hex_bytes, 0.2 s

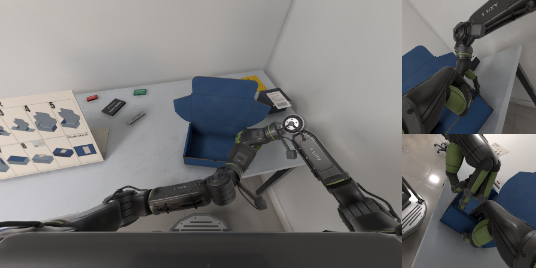R 178 579 312, -12 99 1, -99 -12 8, 15, tips 14 27 123, 21 57 125, 4 57 125, -12 57 121, -28 76 109. L 171 526 258, 28 87 40, -50 49 -71, 0, tips 21 -44 80, 17 -48 125, 6 -44 75, -10 -40 67, -22 -39 60. Base. Head 0 55. Camera 1419, 0 82 57, 100 0 0

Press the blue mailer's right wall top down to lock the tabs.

800800800800800800D9E800800800800800800800800800800800800800800800800803808800800800FFF8008008007F48077FE800800800800800800800800800800800800800800
